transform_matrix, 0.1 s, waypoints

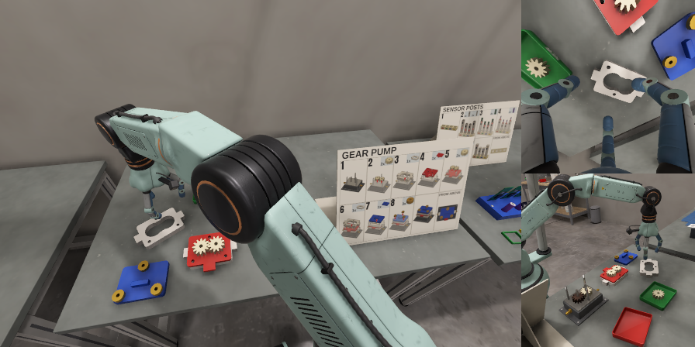R 500 362 130, 0 0 -100, -28 96 0, 83, tips 0 -54 147, 40 23 147, -41 24 147. Base. Camera 56 189 619, 69 -19 -70, -27 -96 0
matrix: -0.960 -0.281 -0.004 0.500 -0.281 0.960 -0.001 0.362 0.004 0.000 -1.000 0.130; gripper: 0.083; thumb: 0.000 -0.054 0.147; index: 0.040 0.023 0.147; middle: -0.041 0.024 0.147
base: 0.000 0.000 0.000

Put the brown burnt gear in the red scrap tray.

matrix: -1.000 -0.006 -0.008 0.487 -0.006 1.000 -0.008 0.314 0.008 -0.008 -1.000 0.150; gripper: 0.072; thumb: 0.000 -0.046 0.147; index: 0.036 0.021 0.147; middle: -0.037 0.021 0.147
base: -0.001 0.000 0.000
